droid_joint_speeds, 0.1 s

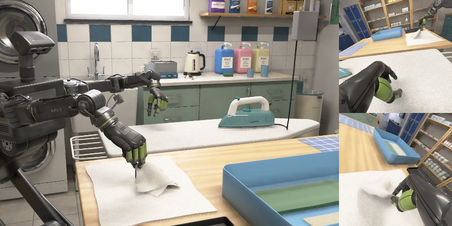R joints 97 20 -77 25 84 -60 8, 751 -262 79, 8 19 -98, 100 -2 8, 0, tips 15 40 123, 16 54 124, 7 45 63, -10 43 56, -22 42 51. L joints 80 81 -66 98 119 -60 -2, 470 323 69, -5 -46 -89, -91 38 -14, 17, tips 15 -24 124, 15 -69 125, 6 -43 74, -10 -40 66, -21 -39 60. Torso joints 280. Camera 1248 -1046 462, -44 87 -24, 89 45 1

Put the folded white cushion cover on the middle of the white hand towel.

[0.12, 0.03, -0.01, 0.18, -0.17, 0.11, 0.16, 1.00, 0.000, 0.000, 0.000, 0.000, 0.000, 0.000, 0.000, 0.000, 0.000, 0.000, 0.000, 0.000, 0.000, 0.000, 0.000, 0.00, 0.00, 0.00, 0.00, 0.00, 0.00, 0.00, 0.82, 0.000, 0.000, 0.000, 0.000, 0.000, 0.000, 0.000, 0.000, 0.000, 0.000, 0.000, 0.000, 0.000, 0.000, 0.000, 0.000]
